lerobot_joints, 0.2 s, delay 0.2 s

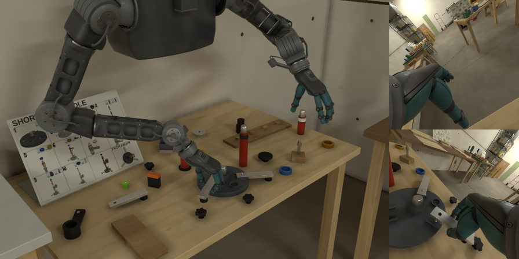R joints -22 27 -50 115 -14 -44 33, 216 -8 58, -5 11 -99, 86 51 1, 23, tips 15 27 125, 22 64 126, 4 64 125, -12 62 122. L joints -17 59 -10 143 22 -73 50, 376 264 281, 0 0 -100, -100 0 0, 96, tips 15 12 123, 21 -106 124, 4 -106 125, -13 -107 122. Torso joints 448. Base. Camera 1102 -769 805, -71 56 -42, 63 78 -2
{"right_j1.pos": -21.7, "right_j2.pos": 27.2, "right_j3.pos": -49.7, "right_j4.pos": 115.0, "right_j5.pos": -14.0, "right_j6.pos": -44.2, "right_j7.pos": 33.2, "right_grip.pos": 24, "right_thumb_x.pos": 15.5, "right_thumb_y.pos": 26.5, "right_thumb_z.pos": 124.7, "right_index_x.pos": 22.0, "right_index_y.pos": 64.4, "right_index_z.pos": 126.0, "right_middle_x.pos": 4.4, "right_middle_y.pos": 64.1, "right_middle_z.pos": 124.7, "right_ring_x.pos": -12.2, "right_ring_y.pos": 62.5, "right_ring_z.pos": 121.9, "left_j1.pos": -16.9, "left_j2.pos": 58.6, "left_j3.pos": -9.7, "left_j4.pos": 142.8, "left_j5.pos": 22.1, "left_j6.pos": -73.3, "left_j7.pos": 50.0, "left_grip.pos": 100, "left_thumb_x.pos": 15.1, "left_thumb_y.pos": 12.0, "left_thumb_z.pos": 123.1, "left_index_x.pos": 21.1, "left_index_y.pos": -105.7, "left_index_z.pos": 124.2, "left_middle_x.pos": 4.0, "left_middle_y.pos": -106.2, "left_middle_z.pos": 125.3, "left_ring_x.pos": -12.5, "left_ring_y.pos": -106.9, "left_ring_z.pos": 121.5, "t1.pos": 448.1, "forward.pos": 0.0, "left.pos": 0.0, "turn_left.pos": 0.0}

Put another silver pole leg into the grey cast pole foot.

{"right_j1.pos": -21.9, "right_j2.pos": 26.5, "right_j3.pos": -49.4, "right_j4.pos": 114.2, "right_j5.pos": -15.0, "right_j6.pos": -44.3, "right_j7.pos": 33.5, "right_grip.pos": 8, "right_thumb_x.pos": 15.7, "right_thumb_y.pos": 48.5, "right_thumb_z.pos": 117.7, "right_index_x.pos": 20.6, "right_index_y.pos": 51.1, "right_index_z.pos": 121.8, "right_middle_x.pos": 3.8, "right_middle_y.pos": 60.4, "right_middle_z.pos": 123.3, "right_ring_x.pos": -12.3, "right_ring_y.pos": 57.2, "right_ring_z.pos": 120.7, "left_j1.pos": -17.0, "left_j2.pos": 58.6, "left_j3.pos": -9.6, "left_j4.pos": 142.8, "left_j5.pos": 22.1, "left_j6.pos": -73.2, "left_j7.pos": 50.0, "left_grip.pos": 100, "left_thumb_x.pos": 15.0, "left_thumb_y.pos": 12.0, "left_thumb_z.pos": 123.1, "left_index_x.pos": 21.1, "left_index_y.pos": -105.7, "left_index_z.pos": 124.2, "left_middle_x.pos": 4.0, "left_middle_y.pos": -106.2, "left_middle_z.pos": 125.3, "left_ring_x.pos": -12.6, "left_ring_y.pos": -106.9, "left_ring_z.pos": 121.5, "t1.pos": 448.1, "forward.pos": 0.0, "left.pos": 0.0, "turn_left.pos": 0.0}
